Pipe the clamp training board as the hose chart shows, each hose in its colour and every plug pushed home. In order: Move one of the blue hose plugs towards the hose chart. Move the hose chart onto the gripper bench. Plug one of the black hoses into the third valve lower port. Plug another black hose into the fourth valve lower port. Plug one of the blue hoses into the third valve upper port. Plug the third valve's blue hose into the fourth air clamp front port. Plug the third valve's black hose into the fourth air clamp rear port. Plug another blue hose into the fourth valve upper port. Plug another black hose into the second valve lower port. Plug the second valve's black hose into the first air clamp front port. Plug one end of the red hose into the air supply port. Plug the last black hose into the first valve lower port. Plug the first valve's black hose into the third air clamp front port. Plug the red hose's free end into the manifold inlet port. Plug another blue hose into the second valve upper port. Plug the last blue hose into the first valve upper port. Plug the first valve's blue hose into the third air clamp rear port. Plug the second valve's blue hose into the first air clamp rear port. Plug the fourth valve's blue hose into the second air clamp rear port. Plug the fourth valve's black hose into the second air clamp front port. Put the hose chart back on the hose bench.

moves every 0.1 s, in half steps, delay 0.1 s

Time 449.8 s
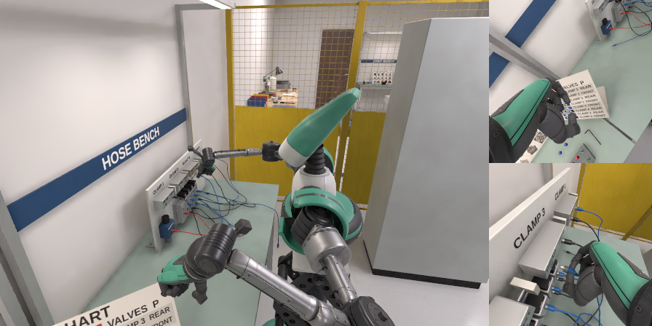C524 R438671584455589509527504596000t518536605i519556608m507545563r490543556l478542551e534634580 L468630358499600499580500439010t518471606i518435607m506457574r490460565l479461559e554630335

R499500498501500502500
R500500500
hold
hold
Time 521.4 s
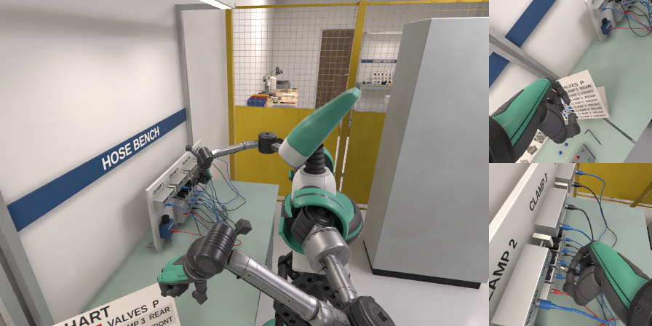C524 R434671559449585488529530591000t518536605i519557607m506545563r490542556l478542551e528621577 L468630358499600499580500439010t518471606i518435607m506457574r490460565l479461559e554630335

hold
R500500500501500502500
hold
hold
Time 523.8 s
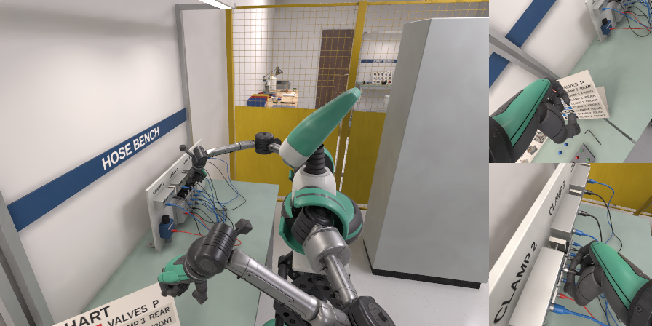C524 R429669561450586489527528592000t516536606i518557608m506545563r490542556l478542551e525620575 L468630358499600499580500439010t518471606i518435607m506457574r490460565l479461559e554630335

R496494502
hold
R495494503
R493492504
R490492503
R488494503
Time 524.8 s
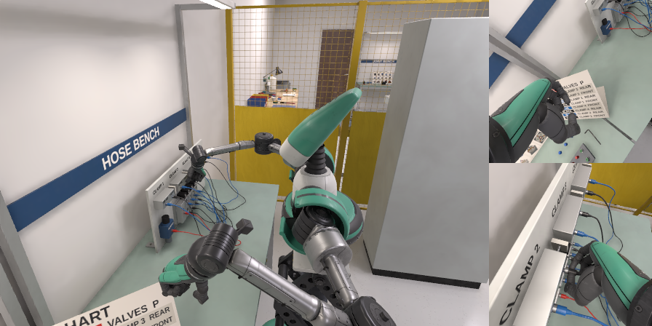C524 R427669562450586489527528592000t515536606i518557608m506545563r490542556l478542551e523620574 L468630358499600499579500439010t518471606i518435607m506457574r490460565l479461559e554630335

R482496504t506517489r500501499
R484498503
R490496503
R496496502
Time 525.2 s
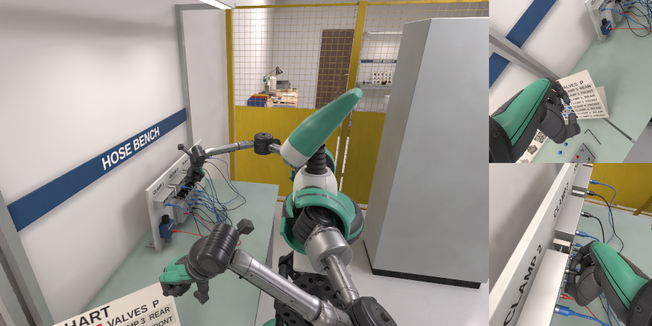C524 R427669562450586489527528592000t515536605i518557608m506545563r490543556l478542551e523620574 L469630358499600499579501439010t518471606i518435607m506457574r490460565l479461559e554630335

R500496500
R504496498
R504496498t504518489
hold
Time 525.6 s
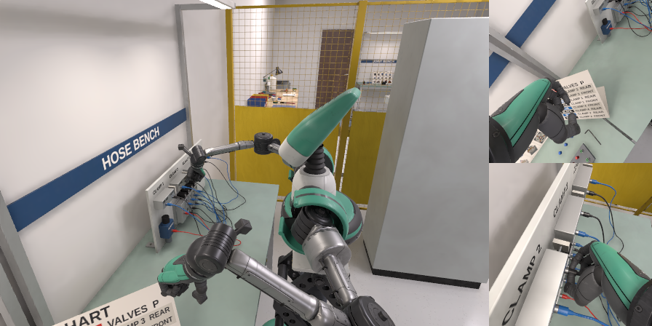C524 R427669562450586489527528592000t516536606i519557608m506545563r490543556l478542551e524620574 L468630358499600499580500439010t518471606i518435607m506457574r490460565l479461559e554630335

R502496499
hold
Rt503514492i503486491
Rt501505497i501495497
Rt500499500i500501500
hold
Rt500498500i500501500
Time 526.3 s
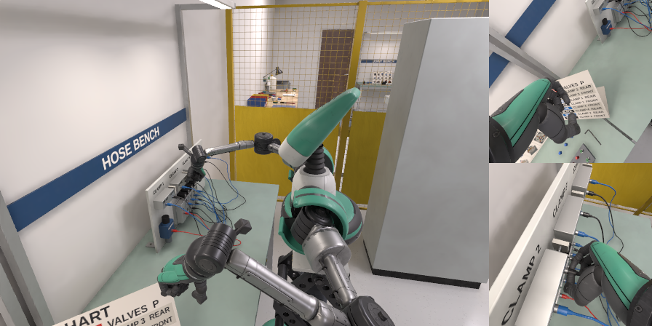C524 R427668562450586488527528592001t516535606i518559608m506545563r490543556l478542551e524620574 L468630358499600499580500439010t518471606i518435607m506457574r490460565l479461559e554630335

Rt500497501i500502499
Rt500494500i499506499m500499502r500499502l500499501
Rt501495500i499507499m500499505
Ri499504500m500500506r500500505l501498505
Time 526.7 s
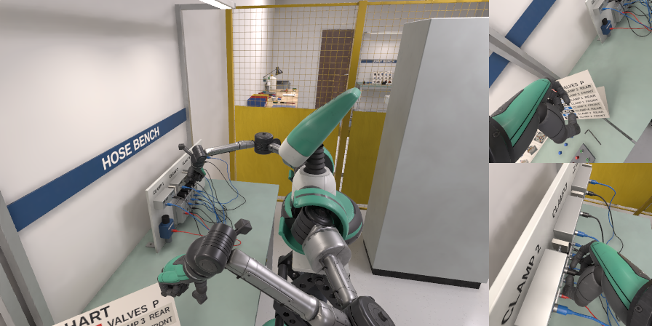C524 R427668561450586489527528592009t516530606i518564608m506544565r490542557l478541551e524620574 L468630358499600499580500439010t518471606i518435607m506457574r490460565l479461559e554630335

Rm500500506r500499504l501499503
R503498501i500499500m500500506r500499507l501499506
R515490499m500499505
R530482498498502501500r500499504l500499504
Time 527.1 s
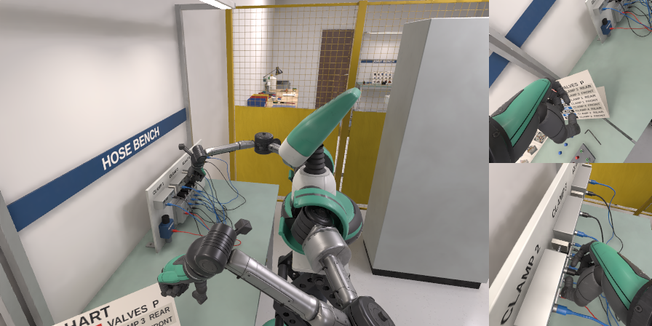C524 R428668561450586489527528592011t517529606i517565608m506544573r490541564l479540558e525620575 L468630358499600499580500439010t518471606i518435607m506457574r490460565l479461559e554630335

R540478500491514504500
R541480502481526507500
R546480502474536511500
R550480502468544511500m500500501
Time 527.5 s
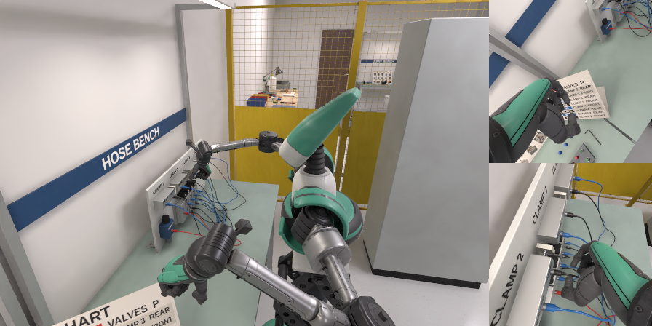C524 R437663561444582488539540583010t517529606i517565608m506543574r490540566l478539559e531620579 L468630358499600499580500439010t518471606i518435607m506457574r490460565l479461559e554630335

R556476501468548511500
R558474500468548511500
R562474499470548510500
R564474498470550510500
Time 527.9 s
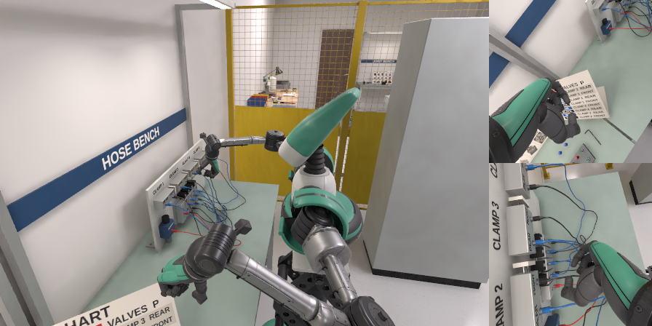C524 R448658562433574491558560555010t517529606i517565608m507543574r490540566l478539559e541620584 L468630358499600499580500439010t518471606i518435607m506457574r490460565l479461559e554630335

R564472500470550510500
R565472501469550509500
R566472503470552508500
R566474503471552505500
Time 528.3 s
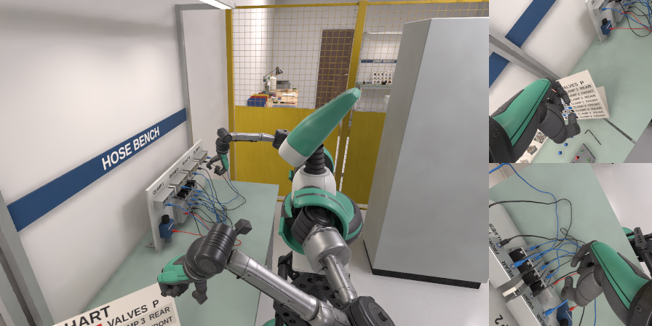C524 R461652562427568502567572518010t517529606i517565608m507543574r490540566l478539559e552620588 L468630358499600499580500439010t518471606i518435607m506457574r490460565l479461559e554630335

R565474501471552505500
R563474502471552505500
R562474503473552504500
R560474504473552504500
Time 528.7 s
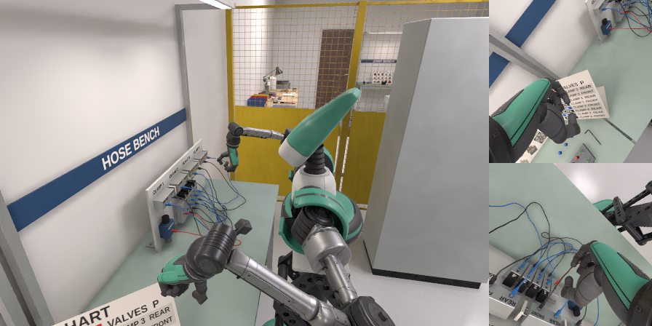C524 R474647563427567516564574479010t517529606i517565608m507543574r490540566l478539559e564620589 L468630358499600499580500439010t518471606i518435607m506457574r490460565l479461559e554630335

R559474507473554504500
R560474509473554504500
R558476509474554502500
R554478511474554502500
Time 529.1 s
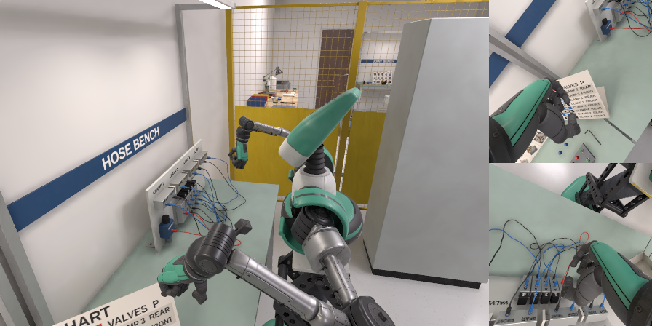C524 R487642566434569531547569445010t517529606i517565608m507543574r490540566l478539559e576620589 L468630358499600499580500439010t518471606i518435607m506457574r490460565l479461559e554630335

R550478511474552502500
R546478511474552502500
R544478512476554501500
R540480514476554501500e537510493
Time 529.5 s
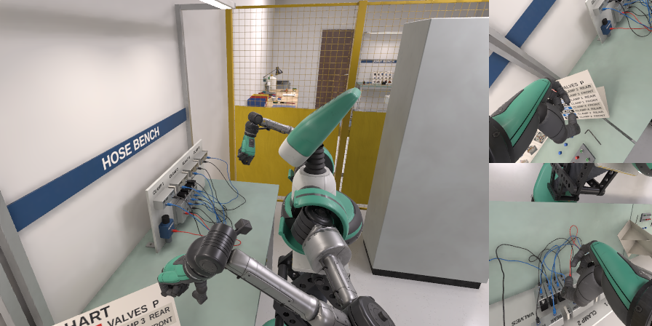C524 R497637568447575540520557420010t517529606i517565608m507543574r490540566l478539559e586621587 L468630358499600499580500439010t518471606i518435607m506457574r490460565l479461559e554630335

R537480515473552500500
R534482519473552500500
R532484520475554499500
R529482519475554499500
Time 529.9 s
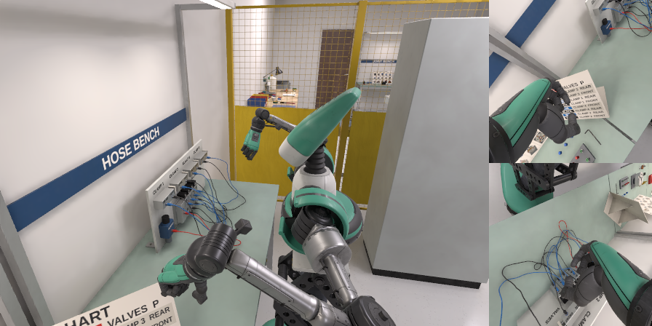C524 R505634572463582543487541410010t517529606i517565608m507543574r490540566l478539559e594623585 L468630358499600499580500439010t518471606i518435607m506457574r490460565l479461559e554629335

R526482521475552499500
R523486524475552499500
R519488526473552500500
R517490530473554500500e520506490
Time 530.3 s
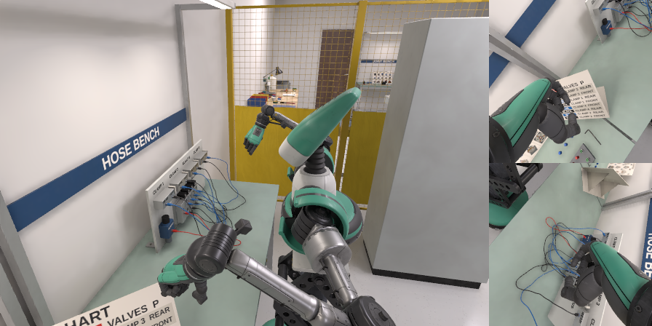C524 R511631576479590538454525415010t517529606i517565608m507543574r490540566l478539559e599624583 L468630358499600499580500439010t518471606i518435607m506457574r490460565l479461559e554629335

R512490530473552500500e516508492
R510492530472552498500e514506493
R506494530472552498500
R505496533474552497500
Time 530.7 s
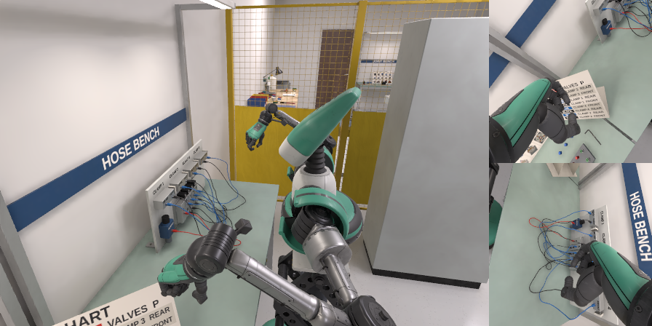C524 R514630582492597524425510434010t517529606i517565608m507543574r490540566l478539559e602625581 L468630358499600499580500439010t518471606i518435607m506457574r490460565l479461559e554629335

R503496534473552500500
R501498533473550500500
R502500532475544499500
R502502530479538499500e509506496
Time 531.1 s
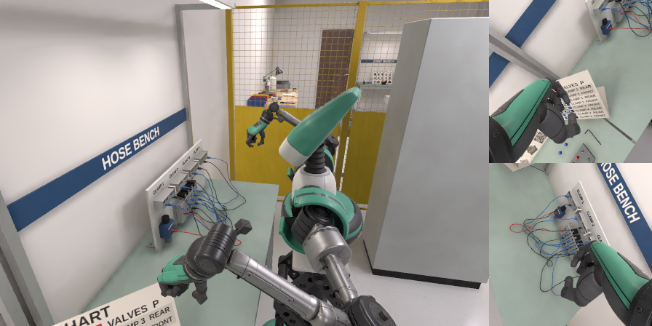C524 R514630588499600507407501463010t517529606i517565608m507543574r490540566l478539559e605624580 L468630358499600499580500439010t518471606i518435607m506457574r490460565l479461559e554629335

R502504532487526500500
R502504532493514499500
R503502521497506499500
hold
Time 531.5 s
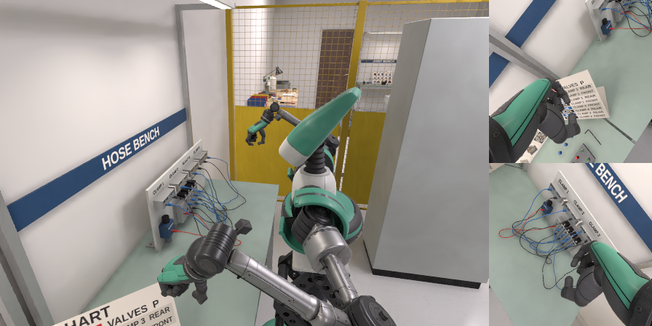C524 R515631594500600500403500476010t517529606i517565608m507543574r490540566l478539559e605625580 L468630358499600499580500439010t518471606i518435607m506457574r490460565l479461559e554629335

R500500500
hold
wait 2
B500500496
B499500484
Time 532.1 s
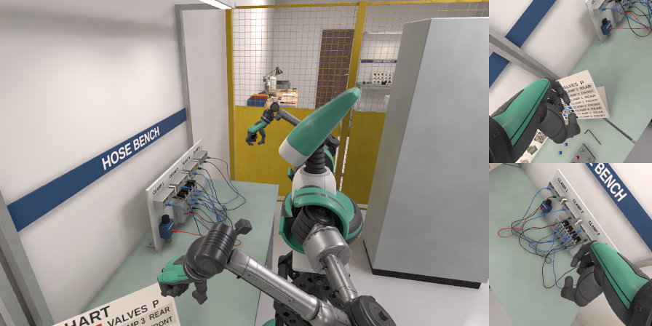C524 R515631594500600500403500476010t517529606i517565608m507543574r490540566l478539559e606625579 L467630358499600499579500439010t518471606i518435607m506457574r490460565l479461559e554629335

B497500466
B495500450
B494500438
B494501431
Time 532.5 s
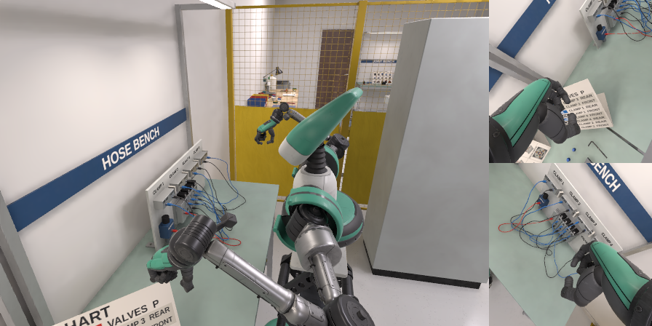C524 R534631598500600500401500488010t517529606i517565608m507543574r490540566l478539559e622625573 L457630371499600500571500430010t518471606i518435607m506457574r490460565l479461559e540629337

B494501430
B494500435
B495500445
B496500459
